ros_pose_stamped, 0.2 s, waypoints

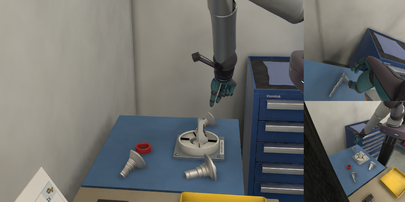R 336 -283 104, 23 -11 -97, -44 -90 0, 30, tips 15 25 125, 24 69 126, 6 69 125, -10 40 66, -21 39 60. Base. Camera 576 1156 690, -1 -93 -37, -100 2 -3
pose: {position: {x: 0.3365, y: -0.2833, z: 0.1039}, orientation: {x: 0.966, y: -0.226, z: 0.125, w: 0.028}}
gripper: {position: 0.0296}
thumb: {thumb_x: 0.0148, thumb_y: 0.0247, thumb_z: 0.1246}
index: {index_x: 0.0236, index_y: 0.0690, index_z: 0.1256}
middle: {middle_x: 0.0064, middle_y: 0.0695, middle_z: 0.1252}
ring: {ring_x: -0.0100, ring_y: 0.0404, ring_z: 0.0659}
little: {little_x: -0.0210, little_y: 0.0395, little_z: 0.0596}
base: {forward: 0.0000, left: 0.0000, turn_left: 0.000}

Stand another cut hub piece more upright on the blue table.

pose: {position: {x: 0.3346, y: -0.2868, z: 0.0959}, orientation: {x: 0.958, y: -0.256, z: 0.127, w: 0.035}}
gripper: {position: 0.0294}
thumb: {thumb_x: 0.0149, thumb_y: 0.0246, thumb_z: 0.1246}
middle: {middle_x: 0.0064, middle_y: 0.0696, middle_z: 0.1251}
ring: {ring_x: -0.0100, ring_y: 0.0405, ring_z: 0.0656}
little: {little_x: -0.0211, little_y: 0.0395, little_z: 0.0594}
